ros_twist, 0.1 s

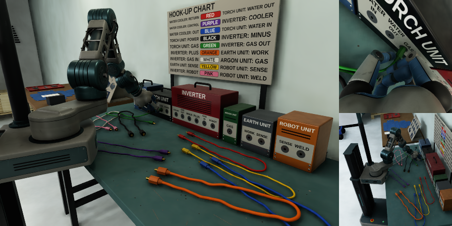R 526 388 58, 64 19 -74, 28 -96 0, 6, tips 0 -12 159, -14 0 124, 0 13 157, 24 0 95. Base. Camera 139 -742 391, 37 89 -28, 92 -39 -2

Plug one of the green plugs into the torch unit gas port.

twist: {linear: {x: -0.005, y: 0.000, z: -0.001}, angular: {x: 0.00, y: 0.00, z: 0.00}}
gripper: {position: 0.000}
thumb: {thumb_x: 0.000, thumb_y: -0.073, thumb_z: 0.010}
index: {index_x: 0.000, index_y: 0.000, index_z: 0.000}
middle: {middle_x: 0.000, middle_y: 0.059, middle_z: 0.016}
ring: {ring_x: 0.000, ring_y: 0.000, ring_z: 0.000}
cmd_vel: {linear: {x: 0.000, y: 0.000}, angular: {z: 0.00}}
